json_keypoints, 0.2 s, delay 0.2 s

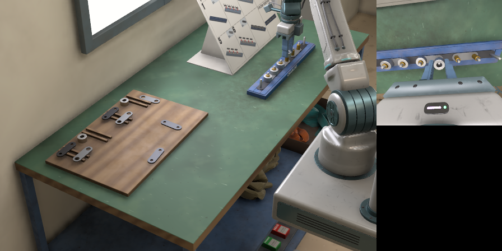R 445 -481 63, 0 -1 -100, -1 -100 1, 27. Base. Camera -254 1257 1058, 44 -69 -58, -85 -53 -2
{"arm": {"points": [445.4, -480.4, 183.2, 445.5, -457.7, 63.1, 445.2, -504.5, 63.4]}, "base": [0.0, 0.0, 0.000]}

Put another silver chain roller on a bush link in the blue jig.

{"arm": {"points": [446.9, -480.3, 175.7, 445.9, -462.2, 55.6, 445.7, -499.4, 55.8]}, "base": [0.1, 0.0, 0.000]}
